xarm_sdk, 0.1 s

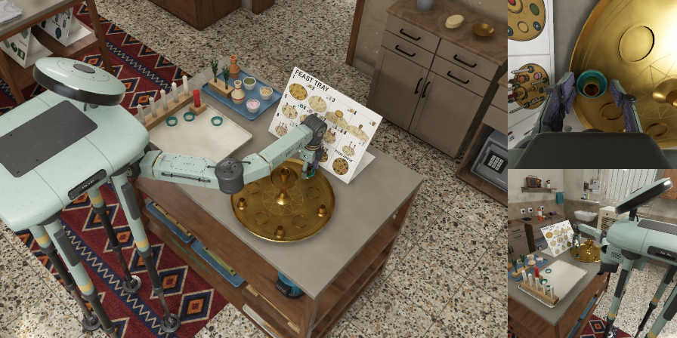R 747 -391 837, 1 0 -100, -98 -19 -1, 60. Base. Camera -315 -1086 2377, 46 43 -78, 69 -73 1
arm.set_servo_cartesian([747.3, -390.9, 837.0, -179.7, 0.0, -79.3])
arm.set_gripper_position(424)
base.move(0.0, 0.0, 0.0)

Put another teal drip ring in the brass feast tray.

arm.set_servo_cartesian([747.2, -386.7, 860.6, -180.3, -0.1, -78.8])
base.move(0.0, -0.1, 0.0)
